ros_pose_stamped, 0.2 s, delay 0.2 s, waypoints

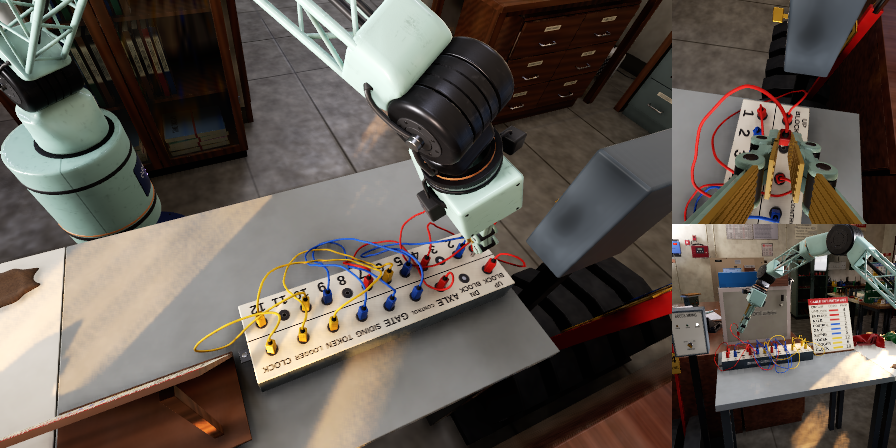R 746 -759 213, 49 1 -87, 0 -100 -1, 13. Base. Camera 365 -995 700, 26 56 -79, 93 -37 5
pose: {position: {x: 0.7456, y: -0.7585, z: 0.2125}, orientation: {x: -0.968, y: -0.001, z: -0.251, w: 0.006}}
gripper: {position: 0.0127}
base: {forward: 0.0000, left: 0.0000, turn_left: 0.000}

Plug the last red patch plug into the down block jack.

pose: {position: {x: 0.7541, y: -0.7646, z: 0.2108}, orientation: {x: -0.966, y: 0.002, z: -0.259, w: 0.001}}
gripper: {position: 0.0000}
